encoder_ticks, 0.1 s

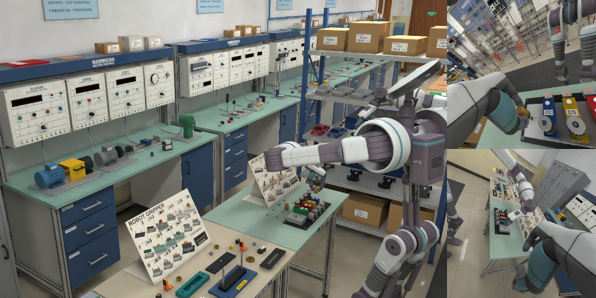R joints 108 74 -97 97 125 -72 -62, 596 -400 384, 0 0 -100, 17 99 0, 22, tips 24 29 133, 25 88 135, 9 54 92. L joints 79 33 -92 92 109 -67 -78, 558 4 104, 0 1 -100, 62 79 0, 8, tips 21 -36 153, 24 -73 155, 9 -55 80. Torso joints 559. Base. Camera -1104 1653 1169, 81 -49 -34, -52 -86 0
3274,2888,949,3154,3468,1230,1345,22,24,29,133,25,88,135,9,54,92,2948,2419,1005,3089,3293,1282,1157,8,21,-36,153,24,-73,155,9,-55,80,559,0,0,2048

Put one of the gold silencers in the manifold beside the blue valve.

3274,2888,950,3155,3468,1230,1345,22,25,29,133,25,88,135,9,54,92,2934,2423,1006,3091,3281,1305,1166,0,22,-49,149,26,-60,150,9,-55,80,559,0,0,2048
